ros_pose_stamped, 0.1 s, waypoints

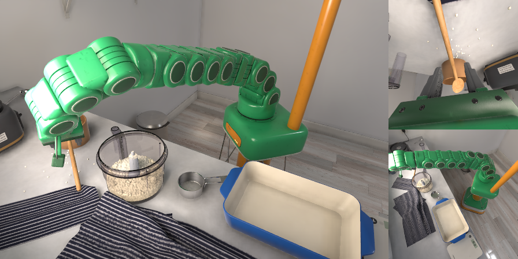R 800 246 100, 8 -59 -81, 99 14 0, 47. Camera 657 900 555, -27 -78 -56, -95 30 5
pose: {position: {x: 0.8001, y: 0.2456, z: 0.1002}, orientation: {x: 0.622, y: 0.718, z: -0.204, w: 0.235}}
gripper: {position: 0.0472}

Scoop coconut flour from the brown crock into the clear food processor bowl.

pose: {position: {x: 0.7993, y: 0.2420, z: 0.0847}, orientation: {x: 0.622, y: 0.720, z: -0.204, w: 0.231}}
gripper: {position: 0.0332}
